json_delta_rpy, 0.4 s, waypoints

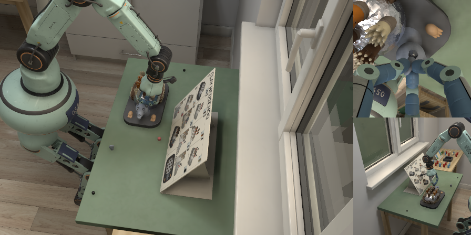R 367 -16 115, -25 4 -97, 2 -100 -5, 3, tips 0 -12 146, 6 4 145, -8 5 145. Base. Camera 587 -961 1210, -6 62 -78, 99 13 2

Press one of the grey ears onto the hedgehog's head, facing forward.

{"arm": {"position": {"x": 0.6, "y": -0.6, "z": -4.7}, "grip": 0.00, "thumb": {"thumb_x": 0.0, "thumb_y": 14.0, "thumb_z": -7.8}, "index": {"index_x": -9.0, "index_y": -13.0, "index_z": -8.0}, "middle": {"middle_x": 7.0, "middle_y": -9.0, "middle_z": -5.0}}, "base": {"forward": 0.1, "left": -0.2, "turn_left": 0.0}}
